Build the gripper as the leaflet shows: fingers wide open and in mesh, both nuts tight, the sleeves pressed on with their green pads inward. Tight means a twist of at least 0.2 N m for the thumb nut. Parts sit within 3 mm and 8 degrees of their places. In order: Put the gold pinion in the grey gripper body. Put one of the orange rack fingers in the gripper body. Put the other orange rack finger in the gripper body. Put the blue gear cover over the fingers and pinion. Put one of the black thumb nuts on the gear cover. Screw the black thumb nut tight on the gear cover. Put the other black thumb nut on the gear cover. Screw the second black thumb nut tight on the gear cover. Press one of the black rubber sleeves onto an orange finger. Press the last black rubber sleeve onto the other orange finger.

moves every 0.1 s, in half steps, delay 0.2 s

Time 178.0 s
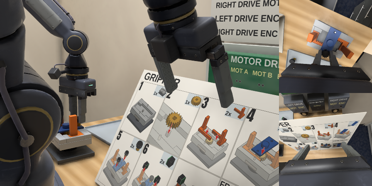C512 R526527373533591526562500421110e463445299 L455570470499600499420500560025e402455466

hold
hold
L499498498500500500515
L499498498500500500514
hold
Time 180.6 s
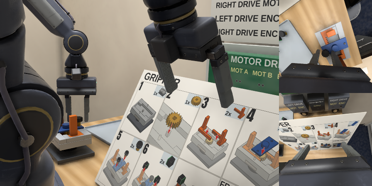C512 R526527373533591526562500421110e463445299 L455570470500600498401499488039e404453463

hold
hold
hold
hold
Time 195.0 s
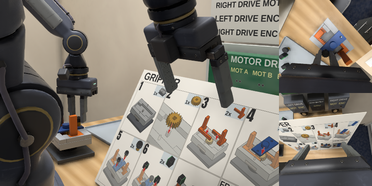C512 R526527373533591526562500421110e463445299 L455570469499600499404500529024e403454464

L497500499500508500500
L499500498500506500500
L499500498500506500500
L499500498500506500500
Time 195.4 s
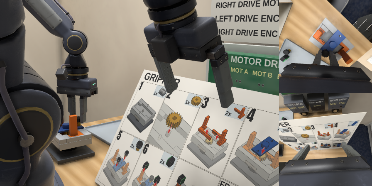C512 R526527373533591526562500421110e463445299 L455570470500600499406500535024e403454464

hold
L499500498500506500500
hold
L499500498500506500500
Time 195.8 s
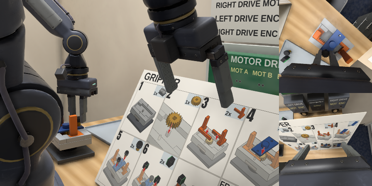C512 R526527373533591526562500421110e463445299 L455570470499600499407500537024e403454464

hold
L499498498500506500500
hold
L499498498500506500500
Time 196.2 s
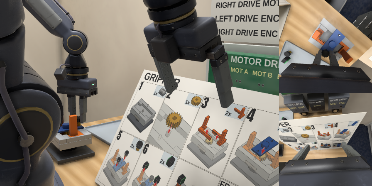C512 R526527373533591526562500421110e463445299 L455570470499600499408500539024e403454464

L497498499500508500500
L497498499500510500500
L497498499500510500500
L497498499499512498500
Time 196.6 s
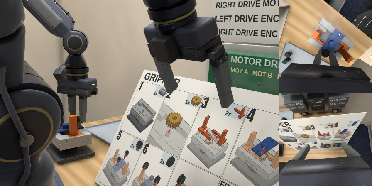C512 R526527373533591526562500421110e463445299 L455570470499600499409500542024e402454464

hold
L499498498500506500500
L499498498500506500500
hold
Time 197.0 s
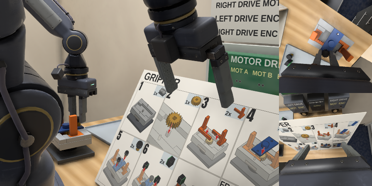C512 R526527373533591526562500421110e463445299 L455570470500600499412500548024e402454465

L499498498500506500500
hold
L499498498500506500500
hold
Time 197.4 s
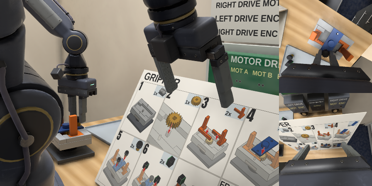C512 R526527373533591526562500421110e463445299 L455570470500600499413500550024e402455465

L499500498500506500500
hold
L499500498500506500500
hold
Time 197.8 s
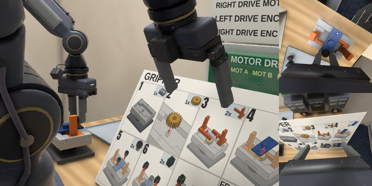C512 R526527373533591526562500421110e463445299 L455570470499600499414500552024e402455465

L499500498500508500500
L499500498500510500500
L499500498500512500500
L499500498500512500500
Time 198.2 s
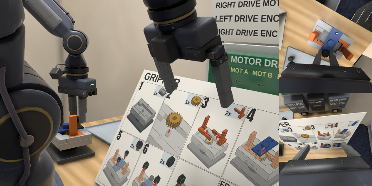C512 R526527373533591526562500421110e463445299 L455570470499600499416500554024e402455465

hold
hold
hold
hold
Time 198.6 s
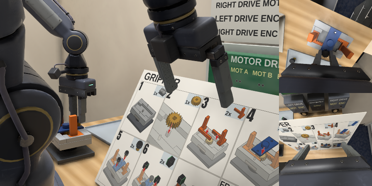C512 R525527373533591526562500421110e463445299 L455570470499600499419500559024e402455465

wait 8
L499498498499502498515
L499498498499502498514
hold
L499500498500500500500
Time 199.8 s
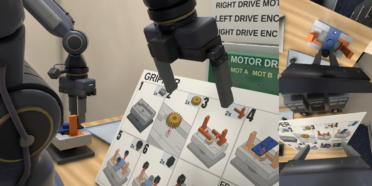C512 R526527373533591526562500421110e463445299 L455570470500600499420500560024e402455465

hold
L497498499
hold
hold
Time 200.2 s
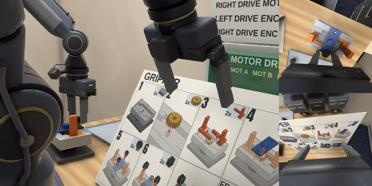C512 R526527373533591526562500421110e463445299 L455570469499600499420500560038e402455466

hold
L500496500
L500492500
L501488497
L501488497
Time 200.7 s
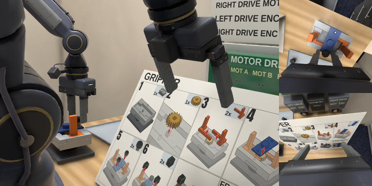C512 R526527373533591526562500421110e463445299 L455570469500600499420500560038e402455465

L499486498
L499482498
L500480500502496499500
L502478499502492499500
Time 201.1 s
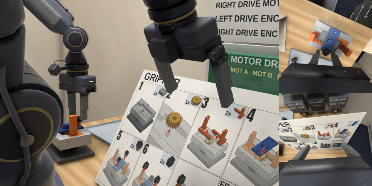C512 R526527373533591526562500421110e463445299 L456568469499600499420500560038e401454464

L500476500500482500500
L500474500500472500500
L502472499500466500500
L504470499500462500500
